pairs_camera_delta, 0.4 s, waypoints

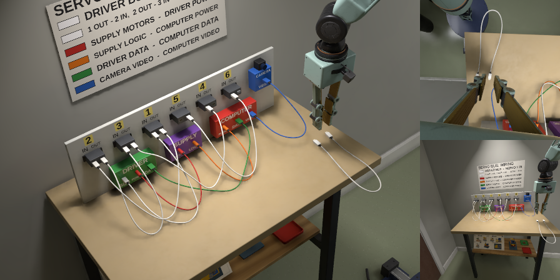R 343 -63 1748, 4 73 68, -86 37 -35, 26. Base. Camera 1198, -8 -77 -64

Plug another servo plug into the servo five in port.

position x=+3 y=+53 z=+45 rotation rx=-0.1 ry=-0.1 rz=+0.1 grip=-5 | base forward=+0 left=+0 turn_left=+0.0
